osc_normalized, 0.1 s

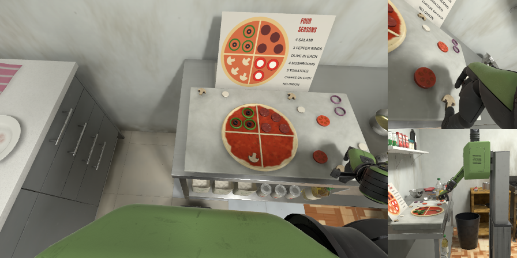R 335 -494 976, -1 -20 -98, 91 -41 8, 28, tips 16 17 107, 16 76 107, 7 43 74, -10 40 66. Camera 115 4 1614, 47 3 -88, 7 -100 0

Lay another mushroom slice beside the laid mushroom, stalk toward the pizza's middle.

[0.001, -0.007, -0.029, 0.052, -0.005, 0.029, 0.42, 0.000, 0.000, 0.000, 0.000, 0.000, 0.000, 0.000, 0.000, 0.000, 0.000, 0.000, 0.000]
